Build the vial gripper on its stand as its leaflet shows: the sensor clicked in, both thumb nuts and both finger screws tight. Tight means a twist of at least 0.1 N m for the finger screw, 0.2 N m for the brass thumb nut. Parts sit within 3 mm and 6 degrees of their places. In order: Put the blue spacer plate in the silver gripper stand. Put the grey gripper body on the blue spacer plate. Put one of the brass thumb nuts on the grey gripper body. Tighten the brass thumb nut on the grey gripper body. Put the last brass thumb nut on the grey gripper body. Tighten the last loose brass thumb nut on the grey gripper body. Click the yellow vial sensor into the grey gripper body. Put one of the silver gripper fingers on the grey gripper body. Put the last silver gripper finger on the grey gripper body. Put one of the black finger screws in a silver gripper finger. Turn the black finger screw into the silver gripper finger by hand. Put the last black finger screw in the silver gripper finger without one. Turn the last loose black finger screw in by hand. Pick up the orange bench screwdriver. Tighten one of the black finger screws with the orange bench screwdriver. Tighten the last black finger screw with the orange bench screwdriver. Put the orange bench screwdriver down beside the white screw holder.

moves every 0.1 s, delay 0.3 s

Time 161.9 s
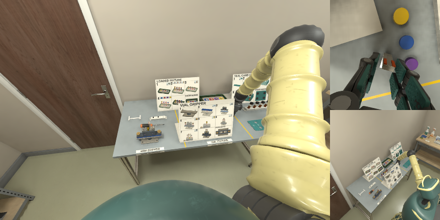C543 R645674419500600500544500590032e611522353

R500499500500500500471
hold
hold
hold
hold
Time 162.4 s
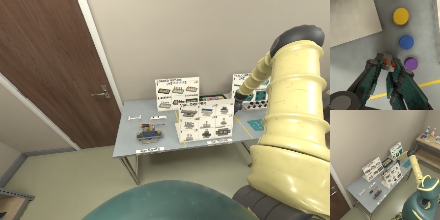C543 R645674419500600500544500590017e611522353

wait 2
R499499499e512500493
Re521500488
Re524502487
Re524503487
Re524504486
Re524505486
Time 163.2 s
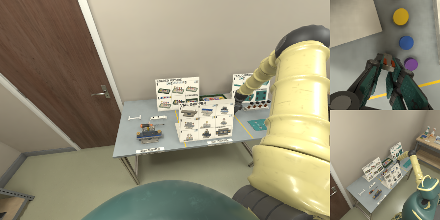C543 R645674419500600500544500590017e615522350

Re524506486
Re525507485
R500500499e526509484
R499500499e525511484
Re524512484
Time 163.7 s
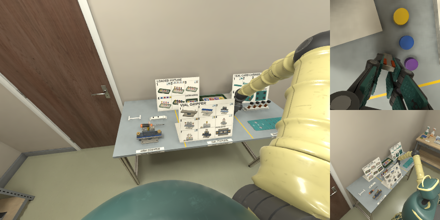C543 R645674419500600500544500590017e628524343

Re524513484
Re525515483
Re525517483
Re525519482
Re524521483
